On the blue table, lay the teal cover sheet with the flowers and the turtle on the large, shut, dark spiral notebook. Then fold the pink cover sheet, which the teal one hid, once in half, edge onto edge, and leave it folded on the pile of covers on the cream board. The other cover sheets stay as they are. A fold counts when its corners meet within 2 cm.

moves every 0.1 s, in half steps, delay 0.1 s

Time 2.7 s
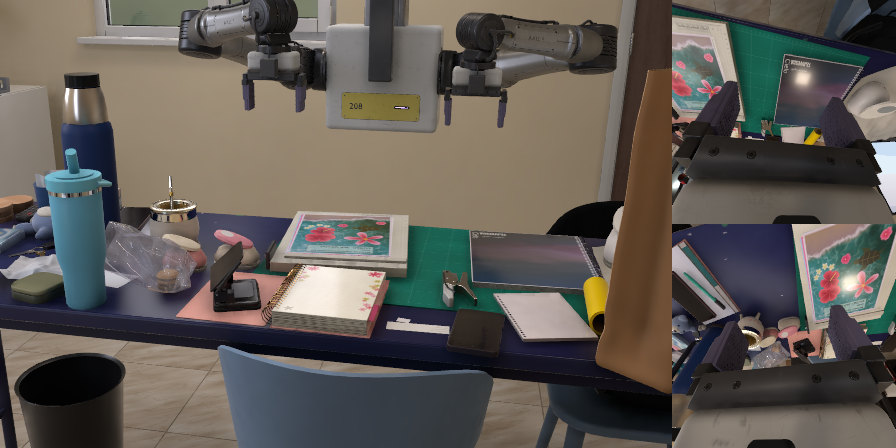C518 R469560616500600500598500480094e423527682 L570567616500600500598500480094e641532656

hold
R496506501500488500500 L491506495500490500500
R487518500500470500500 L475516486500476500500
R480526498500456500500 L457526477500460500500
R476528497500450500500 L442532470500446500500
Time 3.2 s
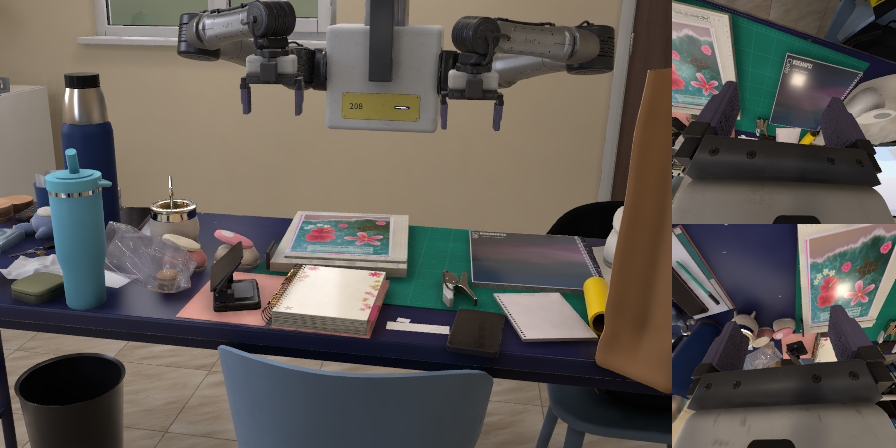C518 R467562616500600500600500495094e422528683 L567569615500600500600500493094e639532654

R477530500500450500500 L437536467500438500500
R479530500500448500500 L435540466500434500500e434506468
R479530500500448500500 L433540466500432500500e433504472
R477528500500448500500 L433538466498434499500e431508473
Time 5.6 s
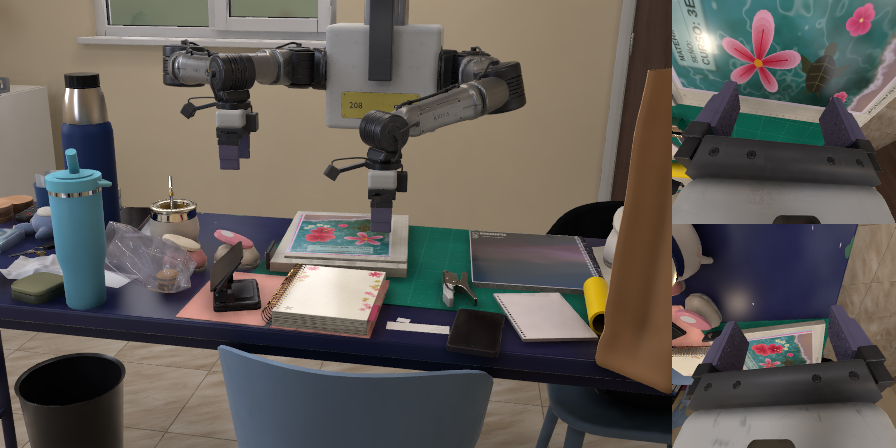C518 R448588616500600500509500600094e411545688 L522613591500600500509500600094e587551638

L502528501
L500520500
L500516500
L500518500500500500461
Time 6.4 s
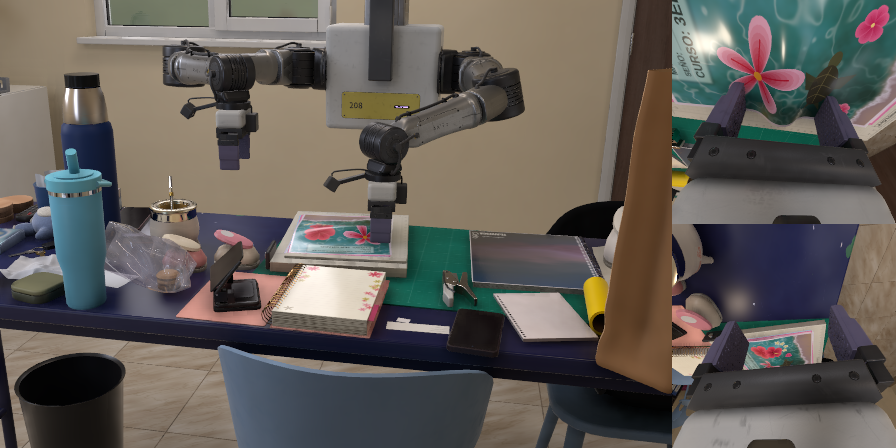C518 R448588615500600500509500600094e411545688 L522617590499600500509500600077e587554638

hold
hold
hold
hold
L503518505501500498497
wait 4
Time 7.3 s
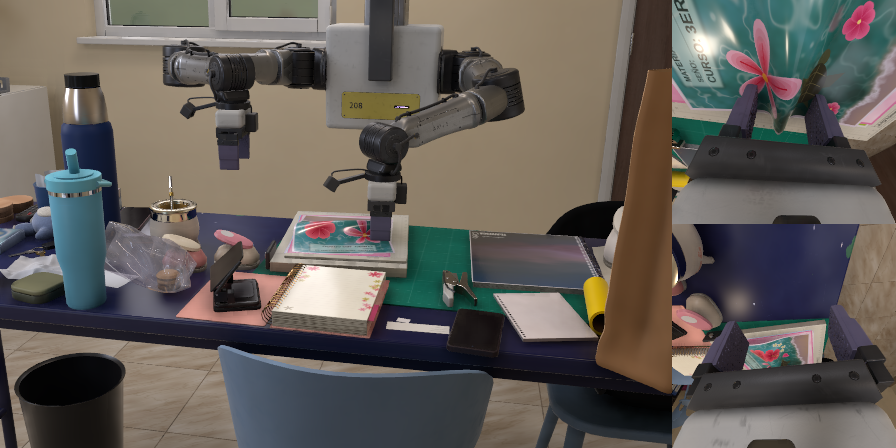C518 R448587615500600500509500600094e411545688 L522617590499600500509500600057e587554638

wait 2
L503508505501500498490
L503498505501500498490
L501492502501500498490
L502486501500500500490
L500478500500500500490
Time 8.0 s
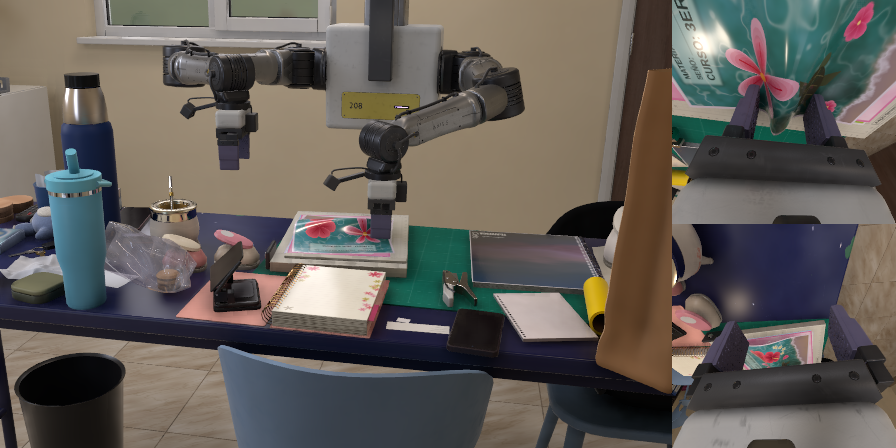C518 R448588616500600500509500600094e411545688 L522616591500600500509500600048e587554638

L500470500500500500490
L500464500500500500490
L500460500500500500490e502474501
L500454500e501466502
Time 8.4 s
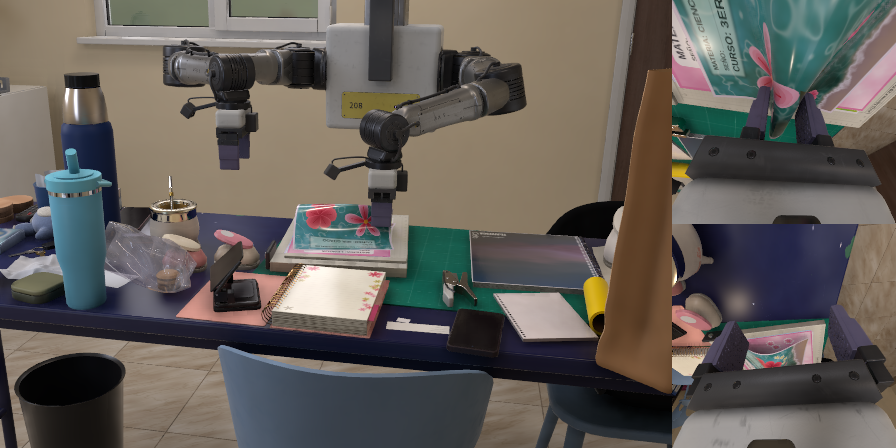C518 R448587616500600500509500600094e411545688 L523610591500600500509500600029e588551638

Re499494502 L500446500500500500496
L500442500
L500446500
L500454500
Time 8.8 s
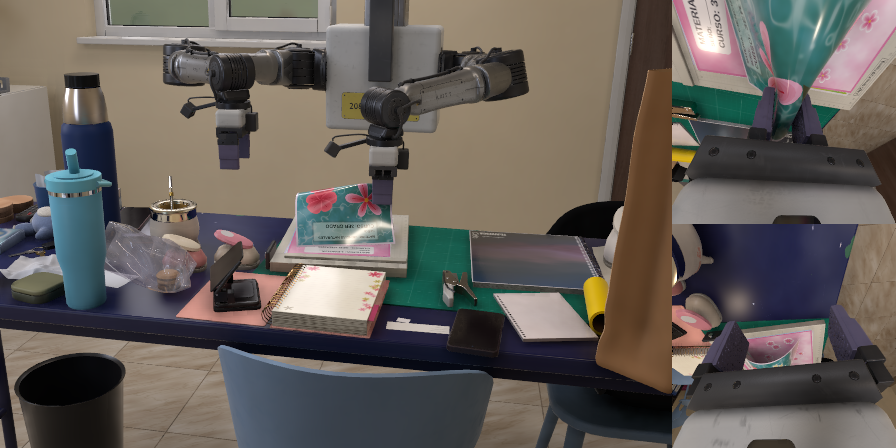C518 R448587615500600500509500600094e411544688 L523599591500600500509500600023e588543639

L500464500
L500480500
hold
hold
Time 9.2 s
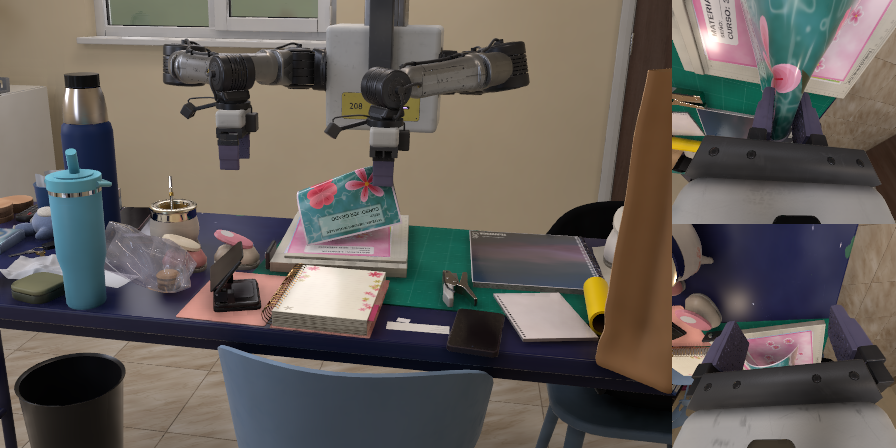C518 R448588615500600500509500600094e411545688 L523591591500600500509500600023e589540639

hold
L523500494
L548500487
L573500480500502500500
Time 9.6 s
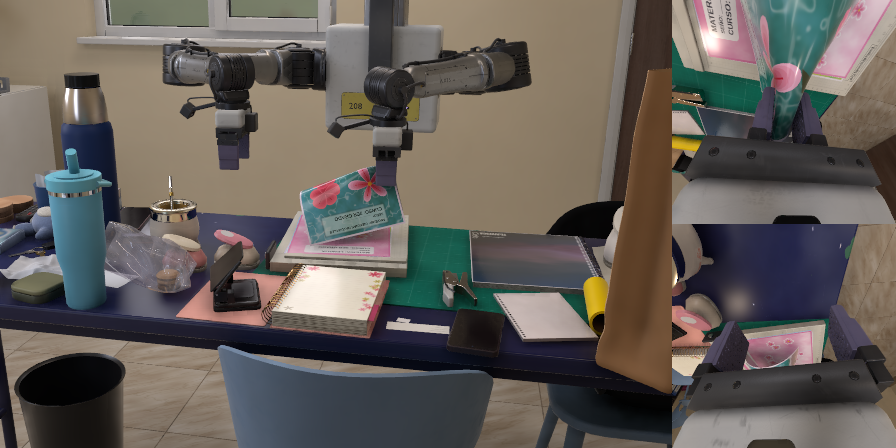C518 R448587616500600500509500600094e411545688 L526591590500600500509500600023e590540639

L588500476
L597500474500502500500e569496508
L602500474500504500500
L603500474
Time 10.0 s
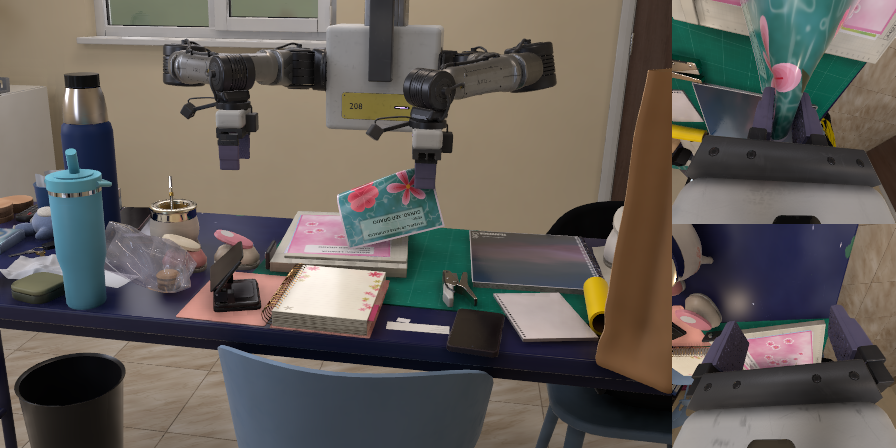C518 R448588616500600500509500600094e411545688 L545591585499600500511500599023e603540640

L604502472501502498500
L602500472501502498500
L602500474500502500500e549500512
L602500474500504500500e547500516
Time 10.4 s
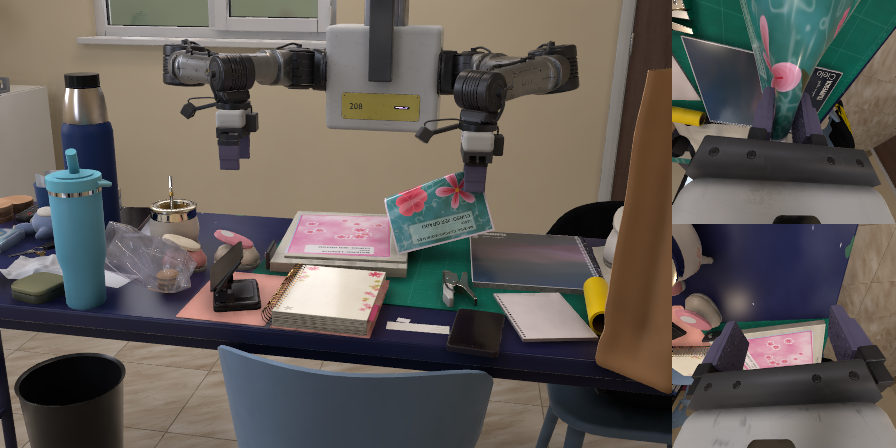C518 R448588616500600500509500600094e411545688 L567591579500600500513500599023e617541643

L602500472e541502516
L602500472500502500500
L602500472500502500500
L602504474500502500500
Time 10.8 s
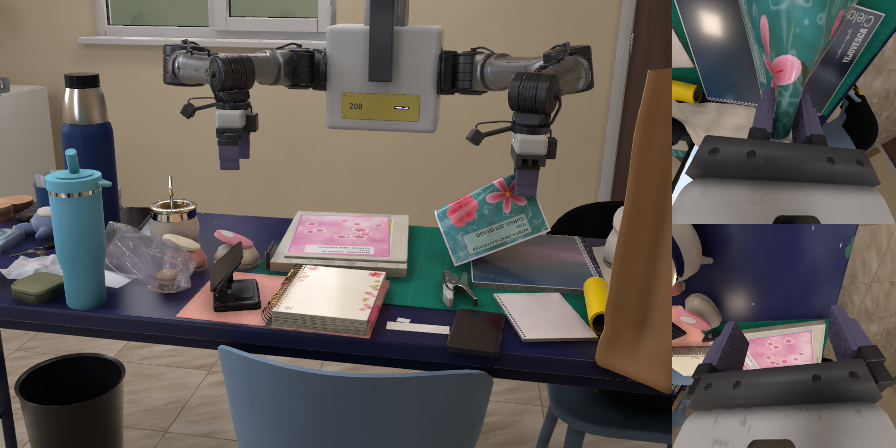C518 R448588616500600500509500600094e411545688 L593591572500600500515500599023e627542646

L597510474498502499500
L575536480498502499500
L547562489e504524499
L522570496
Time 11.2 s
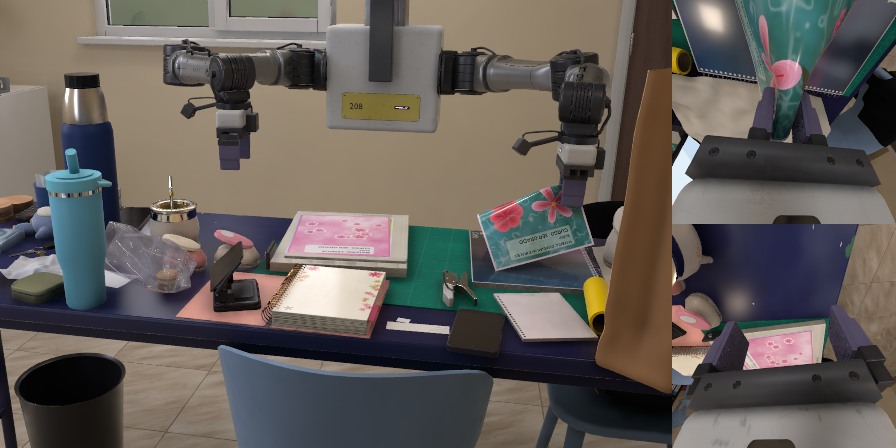C518 R449588615500600500509500600094e411545688 L608596568499600500517500599023e630546647

L505564497
L500554500
L500542500501500498503
L500532500
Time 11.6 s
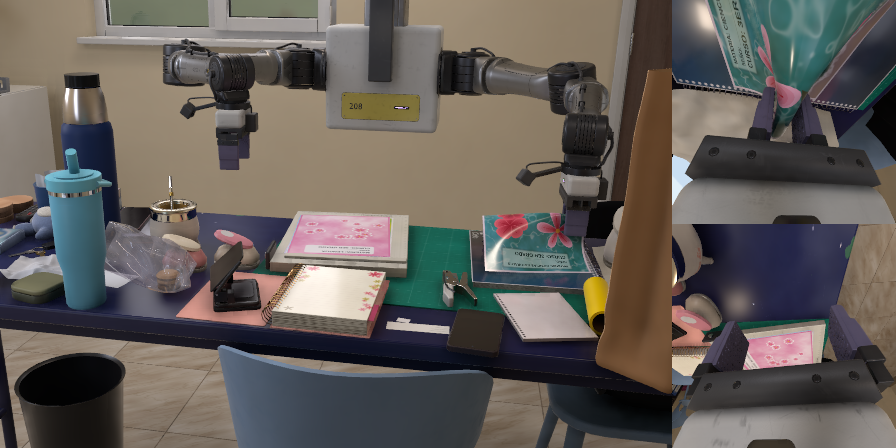C518 R448588615500600500509500600094e411545688 L610610568500600500517500599023e629553646

L498530499500502500515
L498526499
L500524500500500500529
L500518500
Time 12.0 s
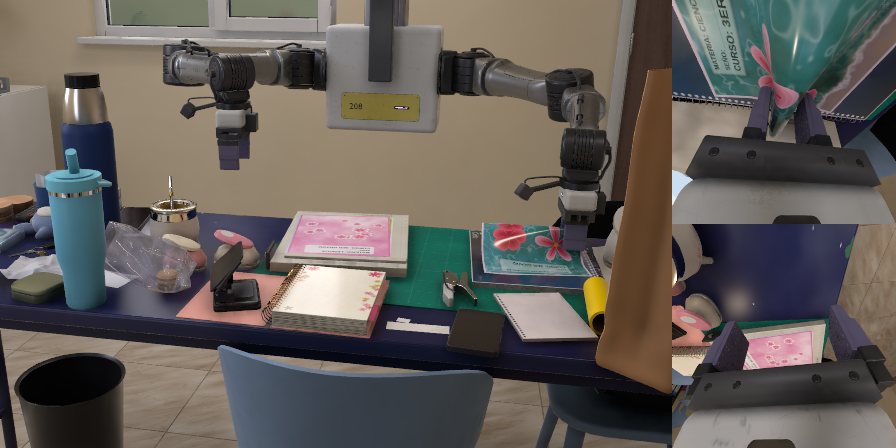C518 R448588615500600500509500600094e411545688 L610615568500600500517500598034e628555646

L500514500500500500527
L500508500
hold
L500500500
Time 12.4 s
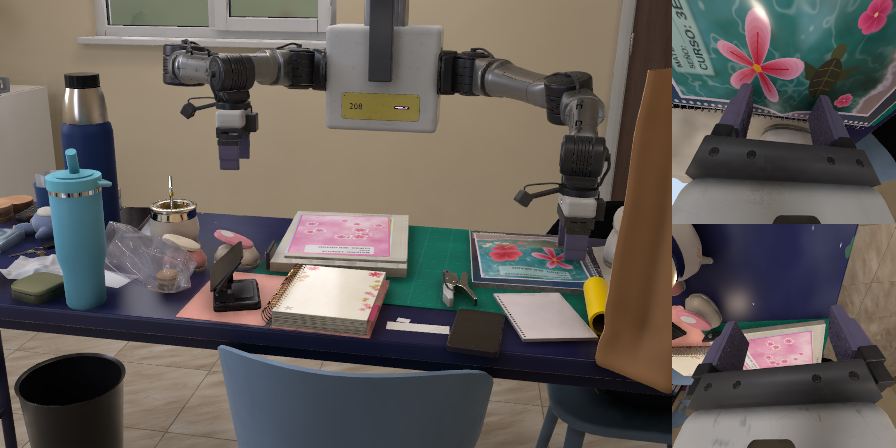C518 R448588616500600500509500600094e411545688 L610618568500600500517500598066e628557646

L500500500500500500514
L500496500
L500492500500500500519
L500486500
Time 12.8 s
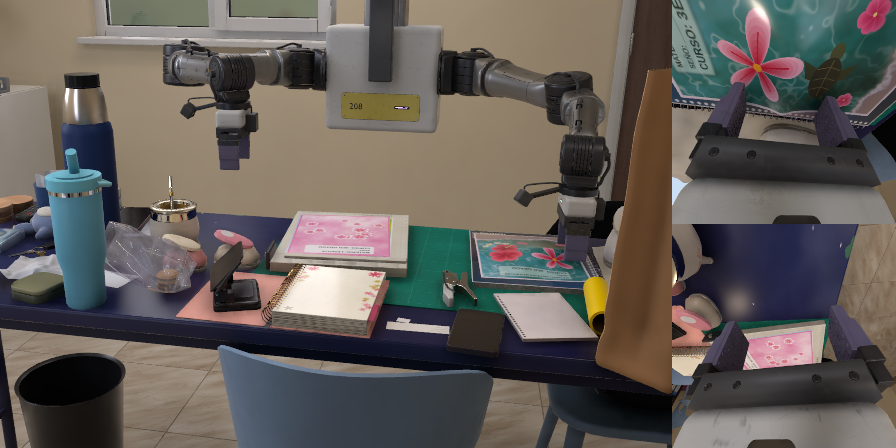C518 R448588616500600500509500600094e411545688 L610617568500600500517500598084e628557646

L500482500
L500488500
L500496500
hold
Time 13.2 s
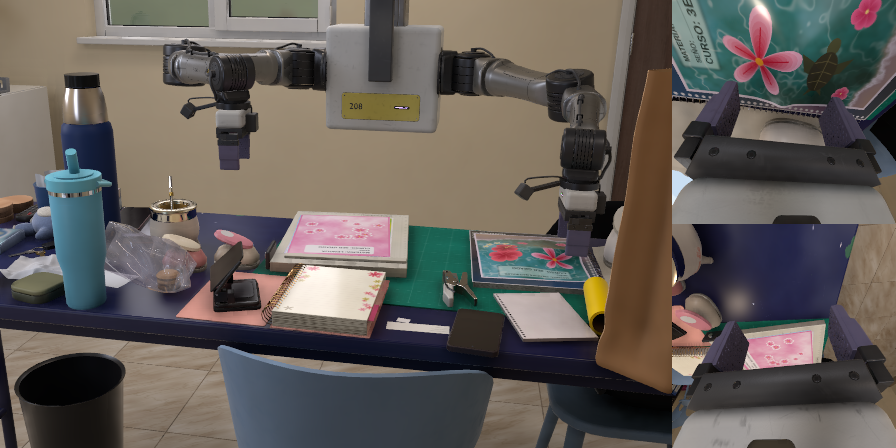C518 R448588615500600500509500600094e411545688 L610615568500600500517500598094e628555646

hold
R507502496 L496478501500502500500
R515504492 L489456501500506500500
R520506487 L479438502500514500500
R523506484 L465436506500524500500e498462499
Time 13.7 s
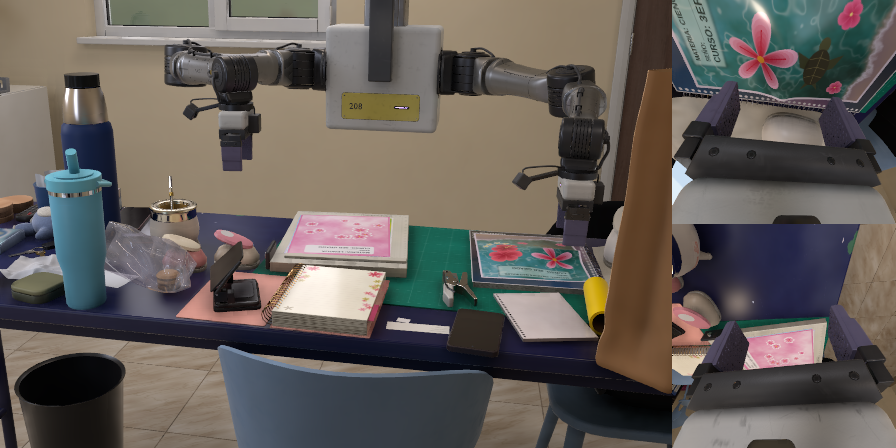C518 R450588614500600500509500600094e412545687 L608608568500600500521500598094e629553646

R528508483 L445446509500550500500e490468497
R533510480 L430462513500576500500e483476493
R537510480 L419472514500586500500
R540510476 L414476515500588500500
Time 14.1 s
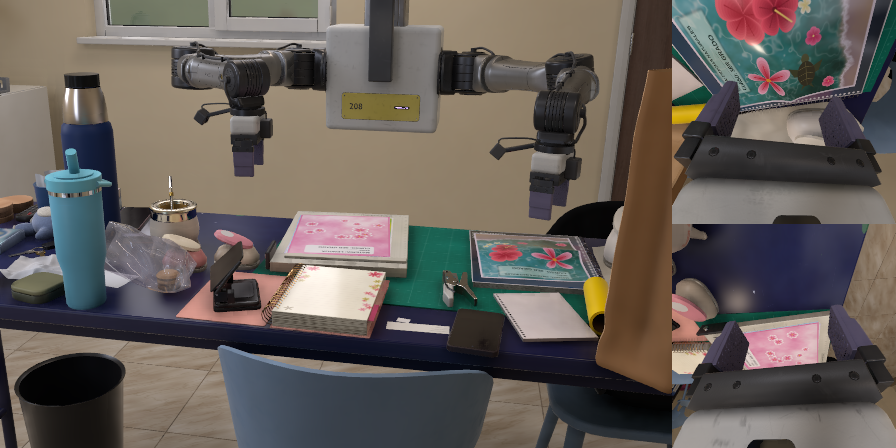C518 R457590610500600500509500600094e417546683 L595598570500600500560500580094e627546646

R543512473 L412478516502588501500
R546512472 L412478516502588501500
R545514474 L411482518500588500500e462488489
R543516475 L413486520500586500500e461486491
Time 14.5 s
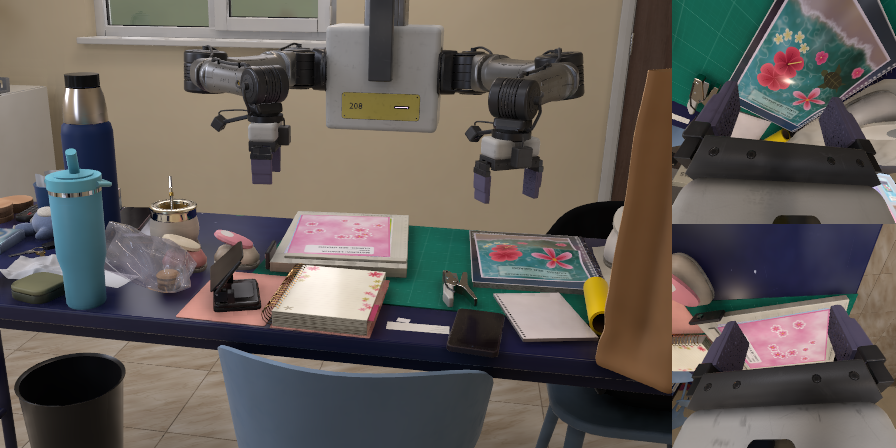C518 R467593605500600500509500600094e425547676 L576593574500600500597500526094e620545643

R540518476 L409494525500588500500e461496491
R536520477 L406502531502588501500e457504490
R531520480 L404506534502588501500e457502491
R528522483 L406508537499588502500e459502492
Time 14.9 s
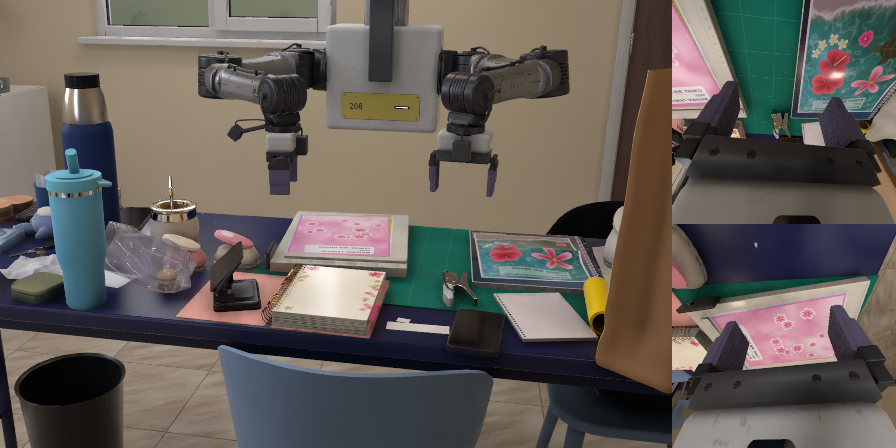C518 R475597600500600500509500600094e434549671 L556592579500600500592500460094e611543641

R525522485 L408510538499588502500e453504490
R523522486 L408512536500586500500
R518520487 L414516529500584500500
R518518489 L424524526500580500500
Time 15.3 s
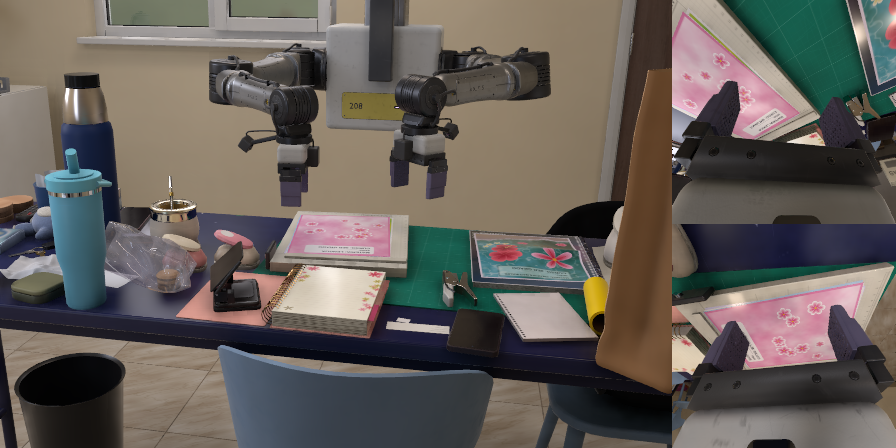C518 R480601596500600500509500600094e441552668 L536594587500600500548500412094e601544639

R515516490 L441536516500568500500
R515516492 L458544508500554500500e461524497
R512514493 L470544502500542500500e469518499
R510510493 L480534498499532502500
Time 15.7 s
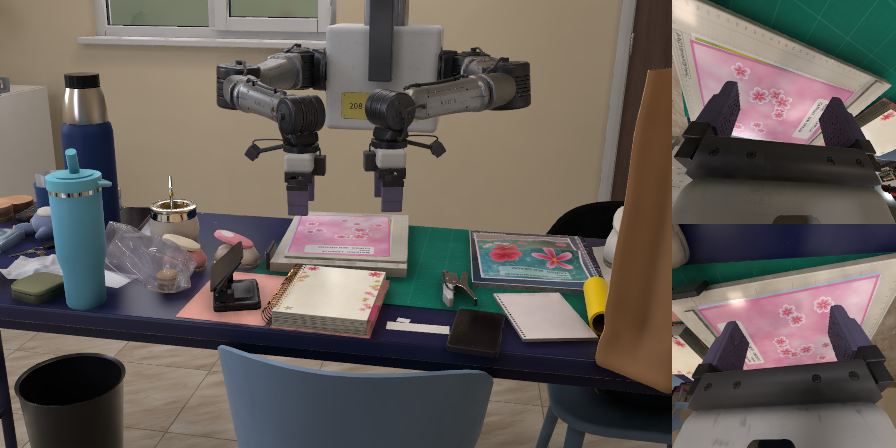C518 R483605594500600500509500600094e445554666 L524602590500600500502500400094e591549638

R506504495 L490520499499518502500
hold
hold
hold
R501522511500498500500 L500522513500498500500
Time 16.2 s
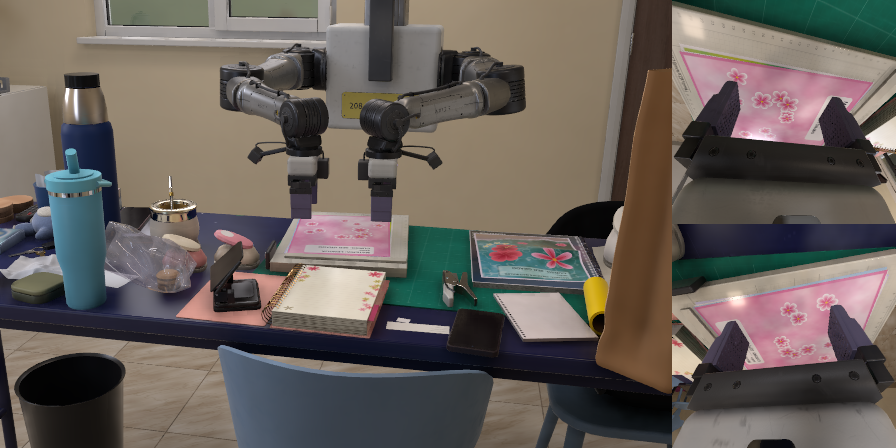C518 R485606594500600500509500600094e447555666 L522606590500600500491500400094e588552638

R501544519500496500500 L501544523500496500500
R501550517e488518507 L503548520
R502540507 L502540509
R501530498 L501530498
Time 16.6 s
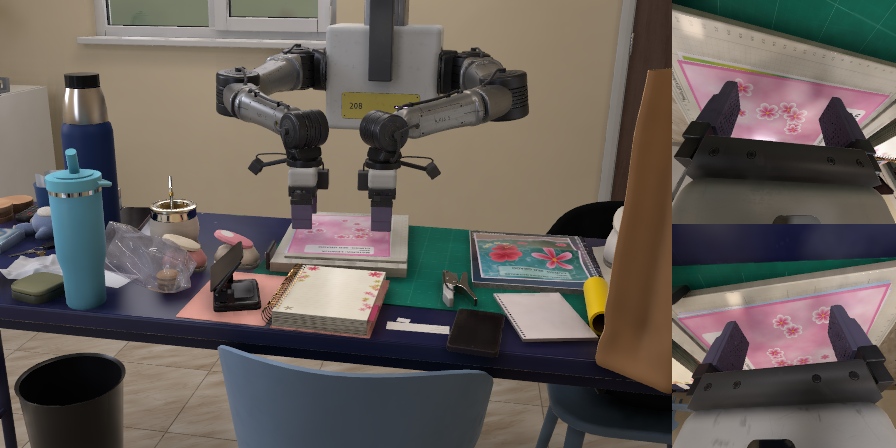C518 R485613596500600500507500600094e445558667 L523613594500600500492500400094e590555638

R499524496 L501524496
R500518500 L500518500
R499516502 L501516502
R499516504500500500490 L501518502501500498490
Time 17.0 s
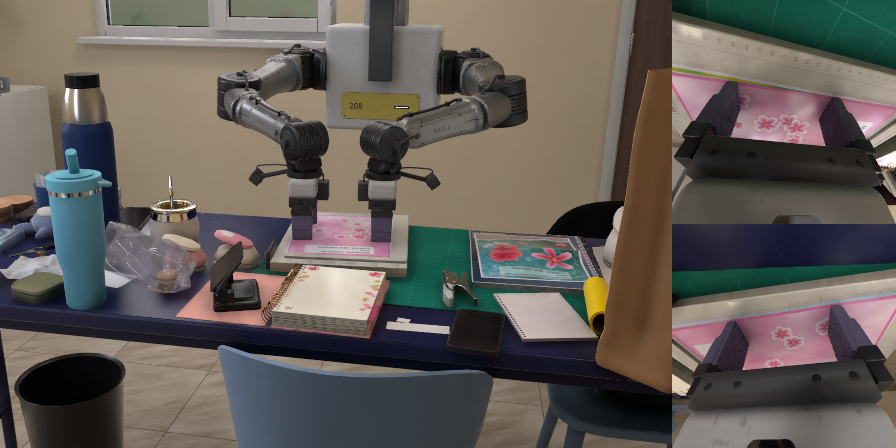C518 R485617596500600500507500600094e445560667 L523617593500600500493500400094e590558638

R501516504499500502490 L501518502501500498490
R501516504499500502490 L501518504500500500490
R501516504500500500490
R499516504500500500490
